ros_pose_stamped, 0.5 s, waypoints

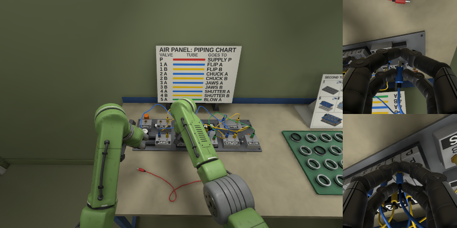R 598 -69 81, 21 -11 -97, 45 89 0, 0, tips 18 -6 147, 18 5 148, -18 9 147, -18 -10 147. L 499 132 188, 38 -10 -92, 25 97 0, 0, tips 18 7 146, 18 -6 146, -18 -11 147, -18 11 146. Base. Head 0 46. Camera 114 0 746, 70 0 -72, 0 -100 0
right_pose: {position: {x: 0.5976, y: -0.0695, z: 0.0809}, orientation: {x: 0.231, y: 0.966, z: -0.027, w: 0.114}}
right_gripper: {position: 0.0000}
right_thumb: {thumb_x: 0.0184, thumb_y: -0.0060, thumb_z: 0.1470}
right_index: {index_x: 0.0184, index_y: 0.0053, index_z: 0.1479}
right_middle: {middle_x: -0.0184, middle_y: 0.0091, middle_z: 0.1466}
right_ring: {ring_x: -0.0184, ring_y: -0.0095, ring_z: 0.1465}
left_pose: {position: {x: 0.4992, y: 0.1325, z: 0.1875}, orientation: {x: 0.125, y: 0.972, z: -0.025, w: 0.196}}
left_gripper: {position: 0.0000}
left_thumb: {thumb_x: 0.0183, thumb_y: 0.0067, thumb_z: 0.1461}
left_index: {index_x: 0.0184, index_y: -0.0060, index_z: 0.1460}
left_middle: {middle_x: -0.0184, middle_y: -0.0110, middle_z: 0.1466}
left_ring: {ring_x: -0.0184, ring_y: 0.0113, ring_z: 0.1462}
base: {forward: 0.0000, left: 0.0000, turn_left: 0.000}
head: {pan: 0.000, tilt: 0.798}

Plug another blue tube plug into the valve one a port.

right_pose: {position: {x: 0.5975, y: -0.0692, z: 0.0875}, orientation: {x: 0.230, y: 0.967, z: -0.027, w: 0.109}}
right_gripper: {position: 0.0002}
right_thumb: {thumb_x: 0.0184, thumb_y: 0.0025, thumb_z: 0.1430}
right_index: {index_x: 0.0184, index_y: -0.0082, index_z: 0.1409}
right_middle: {middle_x: -0.0184, middle_y: -0.0030, middle_z: 0.1419}
right_ring: {ring_x: -0.0184, ring_y: 0.0030, ring_z: 0.1420}
left_pose: {position: {x: 0.4989, y: 0.1325, z: 0.1876}, orientation: {x: 0.125, y: 0.972, z: -0.025, w: 0.196}}
left_thumb: {thumb_x: 0.0183, thumb_y: 0.0043, thumb_z: 0.1450}
left_index: {index_x: 0.0184, index_y: -0.0018, index_z: 0.1441}
left_middle: {middle_x: -0.0184, middle_y: -0.0053, middle_z: 0.1444}
left_ring: {ring_x: -0.0184, ring_y: 0.0063, ring_z: 0.1444}
base: {forward: 0.0001, left: 0.0000, turn_left: 0.000}
